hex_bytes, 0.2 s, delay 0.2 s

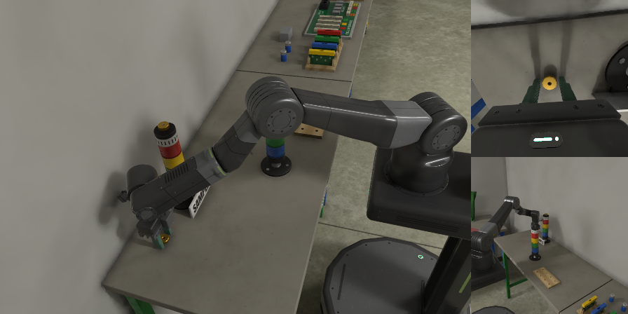R -292 894 639, 0 100 0, 33 0 94, 39. Base. Camera 911, -7 69 72, 99 10 0

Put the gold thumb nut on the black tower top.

800800800800800800840800800800
